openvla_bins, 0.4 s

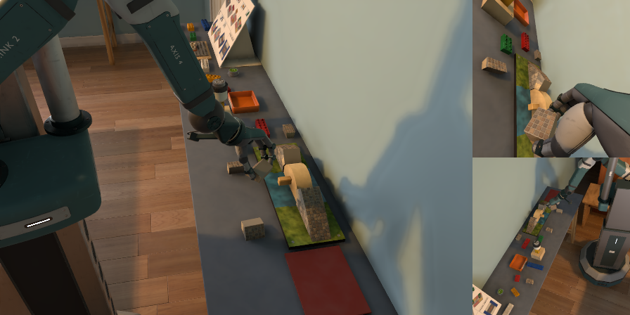R 59 23 973, 31 84 45, 61 -53 59, 45, tips 15 13 124, 21 72 125, 4 73 125. Base. Camera 1565, 1 -78 -62

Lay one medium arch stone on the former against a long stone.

151 105 151 153 138 161 80 128 128 128 128 128 128 128 128 128 128 128 128
